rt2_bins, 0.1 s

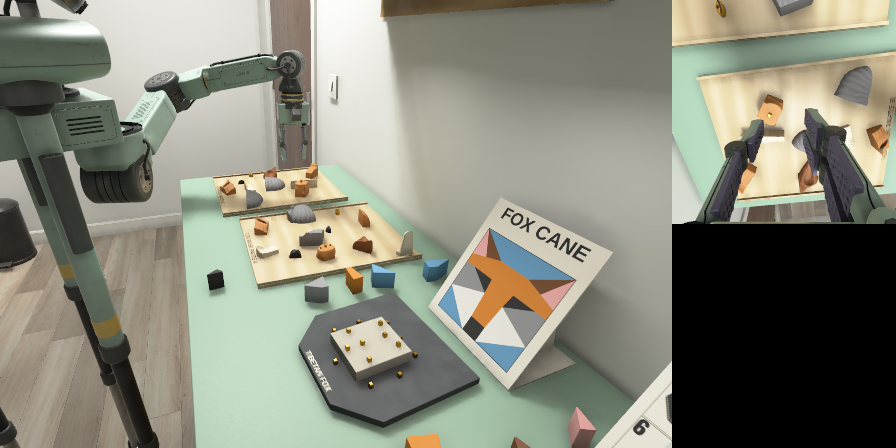R 695 -17 996, -1 0 -100, -86 51 1, 44. Base. Camera 11 -869 1311, 64 62 -45, 71 -71 2

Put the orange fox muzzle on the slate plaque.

0 133 123 120 128 129 104 162 128 128 128
